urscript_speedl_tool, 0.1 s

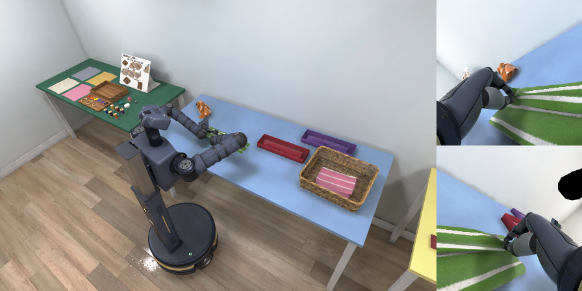R 30 1304 1391, 52 84 18, 80 -54 26, 0, tips 14 38 125, 17 52 126, 7 44 67, -10 42 60, -21 41 54. L -217 1303 1583, 2 84 54, -2 54 -84, 0, tips 11 -41 125, 17 -51 125, 7 -45 62, -10 -43 56, -22 -42 51. Base. Camera 1336, -7 69 72, 99 10 0

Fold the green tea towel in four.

speedl(in_tool([-0.001, 0.015, -0.021, 0.31, -0.02, -0.07]), a=5) # right
rq_move(255) # right
set_thumb([0.000, 0.000, 0.000]) # right
set_index([0.000, 0.000, 0.000]) # right
set_middle([0.000, 0.000, 0.000]) # right
set_ring([0.000, 0.000, 0.000]) # right
set_little([0.000, 0.000, 0.000]) # right
speedl(in_tool([-0.002, -0.011, -0.019, -0.27, 0.03, 0.08]), a=5) # left
rq_move(255) # left
set_thumb([0.000, 0.000, 0.000]) # left
set_index([0.000, 0.000, 0.000]) # left
set_middle([0.000, 0.000, 0.000]) # left
set_ring([0.000, 0.000, 0.000]) # left
set_little([0.000, 0.000, 0.000]) # left
set_base([0.000, 0.000, 0.00])
